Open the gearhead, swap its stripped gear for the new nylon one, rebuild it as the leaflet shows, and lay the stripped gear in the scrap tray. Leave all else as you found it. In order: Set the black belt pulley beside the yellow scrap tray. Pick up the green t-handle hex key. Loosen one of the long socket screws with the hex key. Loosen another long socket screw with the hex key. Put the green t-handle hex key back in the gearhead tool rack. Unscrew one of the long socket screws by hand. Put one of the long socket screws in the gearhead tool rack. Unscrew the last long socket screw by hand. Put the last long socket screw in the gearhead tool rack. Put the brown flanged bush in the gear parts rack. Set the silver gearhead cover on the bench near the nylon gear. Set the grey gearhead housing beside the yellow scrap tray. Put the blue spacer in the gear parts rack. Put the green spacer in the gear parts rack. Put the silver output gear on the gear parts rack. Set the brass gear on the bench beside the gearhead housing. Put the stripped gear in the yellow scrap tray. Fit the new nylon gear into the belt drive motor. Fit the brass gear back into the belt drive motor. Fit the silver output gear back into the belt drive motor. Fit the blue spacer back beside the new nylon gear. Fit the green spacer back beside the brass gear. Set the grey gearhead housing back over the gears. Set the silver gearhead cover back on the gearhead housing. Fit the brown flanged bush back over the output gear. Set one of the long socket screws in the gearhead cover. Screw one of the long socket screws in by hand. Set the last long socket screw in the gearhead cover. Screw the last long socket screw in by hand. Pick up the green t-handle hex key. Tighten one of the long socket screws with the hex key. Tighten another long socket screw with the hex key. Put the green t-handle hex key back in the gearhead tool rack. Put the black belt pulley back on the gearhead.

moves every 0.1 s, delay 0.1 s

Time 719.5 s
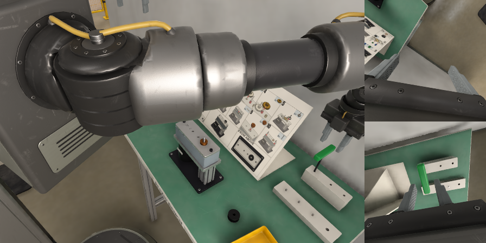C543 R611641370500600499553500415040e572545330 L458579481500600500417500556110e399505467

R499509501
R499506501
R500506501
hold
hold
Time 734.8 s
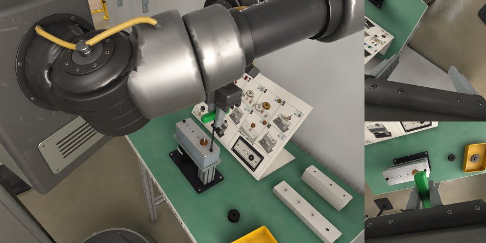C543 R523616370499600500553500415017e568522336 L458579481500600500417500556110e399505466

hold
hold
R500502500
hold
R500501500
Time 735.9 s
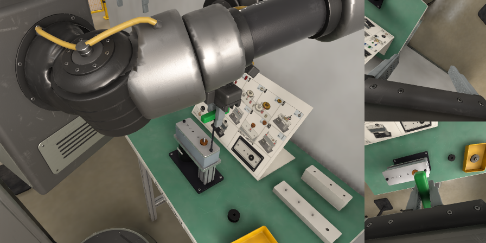C543 R523616370500600500553500415017e567522337 L458579481500600500417500556110e399505466

hold
R500502500
hold
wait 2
R501500500
R501499500
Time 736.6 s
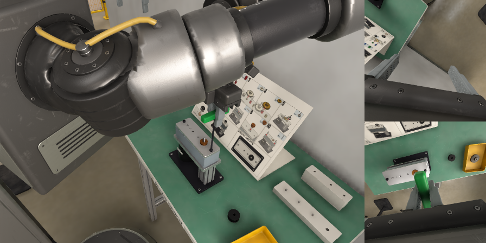C543 R523616370500600500553500415017e567522337 L458579481500600500417500556110e399505466

R499498500500500499500
R499497500
R499497499501500499500
hold
hold
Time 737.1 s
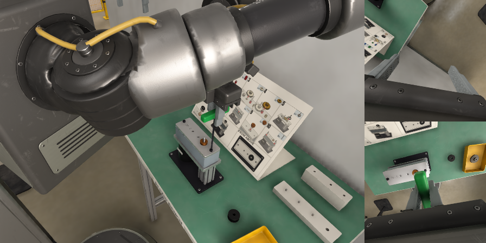C543 R523615370501600501553500415017e567522337 L458579481500600500417500556110e399505466

hold
hold
hold
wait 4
R500499500
R500497500
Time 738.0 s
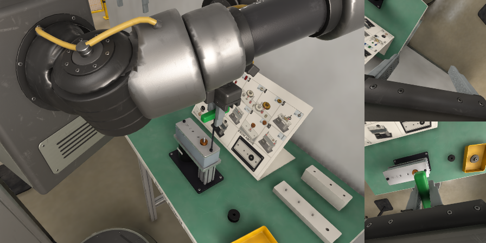C543 R523615370501600501552500415017e567522337 L458579481500600500417500556110e399505466

R499496500
R499496500
R499497500
R500498500
hold
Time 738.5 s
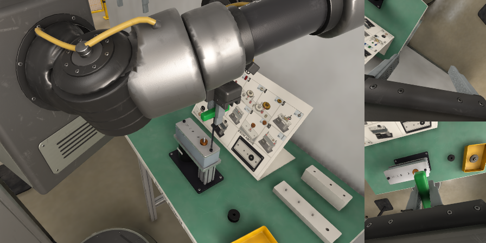C543 R523613370501600501553500415017e567520337 L458579481500600500417500556110e399505466

hold
R500500500500492500500
R500500500500477500500
R500500500500466500500
R500500500500461500500e498495501
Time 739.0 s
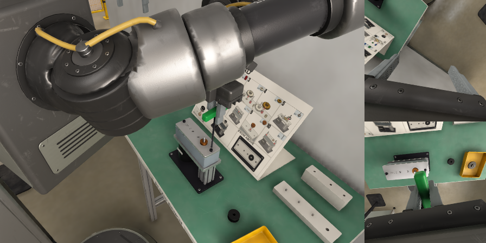C543 R523613370501600501568500427017e567521336 L458579481500600500417500556110e399505466

R500500500500461500500e497489501
R500499501500461500500e498492500
R499499500500460500500e500500498
R499500499501460500500e501503498
R500500499501461500500e501503498
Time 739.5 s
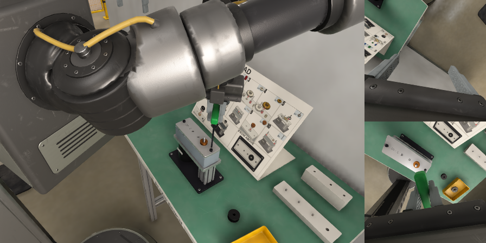C543 R523613370500600501599500486017e567519336 L458579481500600500417500556110e399505466

R500500500500461500500e501503498
R500500500500461500500e501503499
R499500500500460500500e501502499
R499499501500469500500
R499500500500483500500
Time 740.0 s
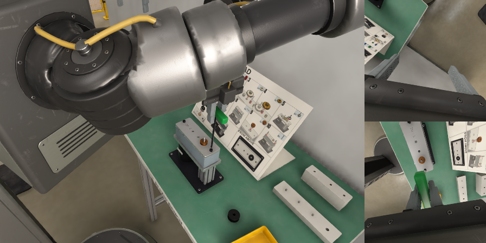C543 R523613370499600501586500550017e567520336 L458579481500600500417500556110e399504466

hold
R500500499500499500500
hold
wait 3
R500501500
R500502500
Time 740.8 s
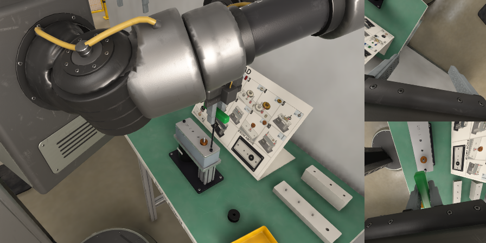C543 R523613370499600501581500558017e567520335 L458579481500600500417500556110e399505466

R500502500
R500502500
R499502500
R499502500
hold
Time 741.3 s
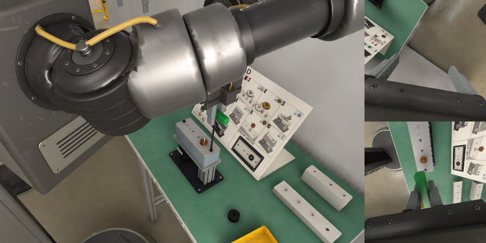C543 R523615370499600501581500558017e568521336 L458579481500600500417500556110e399505466

R500502500
R500502500
R500502500
R500502500
R500502500
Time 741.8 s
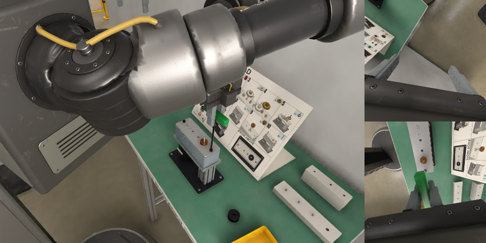C543 R523616370499600501581500558017e568522336 L458579481500600500417500556110e399505466

R500502500
hold
R500501500
R500502500
hold
hold
